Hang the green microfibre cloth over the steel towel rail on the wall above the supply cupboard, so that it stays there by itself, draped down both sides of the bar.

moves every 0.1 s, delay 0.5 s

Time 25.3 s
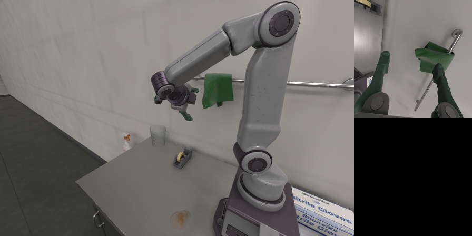C522 R515538377542546578521411541100

hold
hold
hold
hold
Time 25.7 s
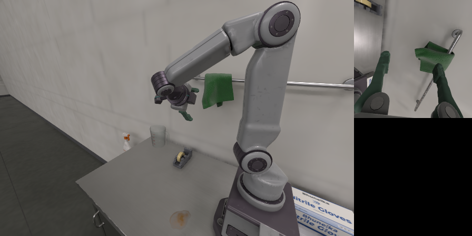C522 R515538377542546578521411541100

hold
hold
hold
hold
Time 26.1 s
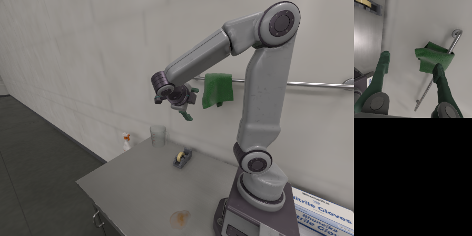C522 R515538377542546578521411541100

hold
hold
hold
hold
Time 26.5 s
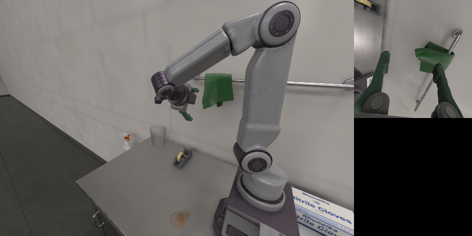C522 R515538377542546578521411541100

hold
hold
hold
hold
